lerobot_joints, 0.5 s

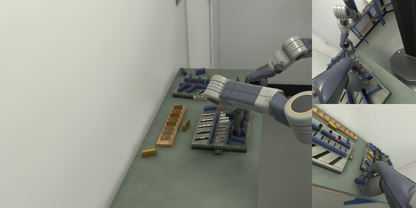R joints 84 28 -130 124 -16 -86 64, 368 -135 23, 8 -1 -100, 98 -21 8, 6, tips 15 36 124, 24 57 125, 6 57 125, -10 41 65, -21 39 59. L joints 55 67 -99 89 108 -69 -82, 400 132 38, 0 -9 -100, 31 95 -9, 5, tips 15 -37 125, 23 -56 126, 7 -56 126, -10 -43 56, -22 -42 51. Torso joints 647. Base. Camera 305 1344 759, 26 -85 -45, -97 -25 -8
{"right_j1.pos": 84.2, "right_j2.pos": 28.0, "right_j3.pos": -130.3, "right_j4.pos": 124.5, "right_j5.pos": -16.0, "right_j6.pos": -86.3, "right_j7.pos": 63.6, "right_grip.pos": 6, "right_thumb_x.pos": 15.0, "right_thumb_y.pos": 35.7, "right_thumb_z.pos": 124.1, "right_index_x.pos": 23.7, "right_index_y.pos": 56.8, "right_index_z.pos": 125.0, "right_middle_x.pos": 6.2, "right_middle_y.pos": 56.9, "right_middle_z.pos": 124.9, "right_ring_x.pos": -9.7, "right_ring_y.pos": 40.5, "right_ring_z.pos": 65.0, "right_little_x.pos": -21.2, "right_little_y.pos": 39.4, "right_little_z.pos": 58.6, "left_j1.pos": 55.4, "left_j2.pos": 66.7, "left_j3.pos": -98.8, "left_j4.pos": 89.3, "left_j5.pos": 108.2, "left_j6.pos": -69.3, "left_j7.pos": -82.1, "left_grip.pos": 5, "left_thumb_x.pos": 14.5, "left_thumb_y.pos": -36.7, "left_thumb_z.pos": 124.8, "left_index_x.pos": 23.4, "left_index_y.pos": -56.3, "left_index_z.pos": 125.7, "left_middle_x.pos": 6.9, "left_middle_y.pos": -56.5, "left_middle_z.pos": 125.9, "left_ring_x.pos": -10.1, "left_ring_y.pos": -43.3, "left_ring_z.pos": 55.7, "left_little_x.pos": -22.0, "left_little_y.pos": -41.6, "left_little_z.pos": 50.7, "t1.pos": 647.1, "forward.pos": 0.0, "left.pos": 0.0, "turn_left.pos": 0.0}

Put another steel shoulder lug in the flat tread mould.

{"right_j1.pos": 79.9, "right_j2.pos": 20.5, "right_j3.pos": -121.4, "right_j4.pos": 130.0, "right_j5.pos": -17.2, "right_j6.pos": -95.2, "right_j7.pos": 53.6, "right_grip.pos": 0, "right_thumb_x.pos": 16.1, "right_thumb_y.pos": 46.9, "right_thumb_z.pos": 120.7, "right_index_x.pos": 22.9, "right_index_y.pos": 50.9, "right_index_z.pos": 123.3, "right_middle_x.pos": 5.6, "right_middle_y.pos": 52.2, "right_middle_z.pos": 123.4, "right_ring_x.pos": -9.7, "right_ring_y.pos": 40.5, "right_ring_z.pos": 59.3, "right_little_x.pos": -21.0, "right_little_y.pos": 39.5, "right_little_z.pos": 54.5, "left_j1.pos": 55.5, "left_j2.pos": 66.8, "left_j3.pos": -98.7, "left_j4.pos": 89.3, "left_j5.pos": 108.3, "left_j6.pos": -69.5, "left_j7.pos": -82.1, "left_grip.pos": 0, "left_thumb_x.pos": 16.0, "left_thumb_y.pos": -49.6, "left_thumb_z.pos": 120.7, "left_index_x.pos": 22.2, "left_index_y.pos": -49.8, "left_index_z.pos": 123.5, "left_middle_x.pos": 6.2, "left_middle_y.pos": -49.7, "left_middle_z.pos": 122.9, "left_ring_x.pos": -10.2, "left_ring_y.pos": -43.5, "left_ring_z.pos": 55.6, "left_little_x.pos": -21.3, "left_little_y.pos": -41.7, "left_little_z.pos": 51.4, "t1.pos": 645.5, "forward.pos": -0.1, "left.pos": 0.1, "turn_left.pos": 0.0}
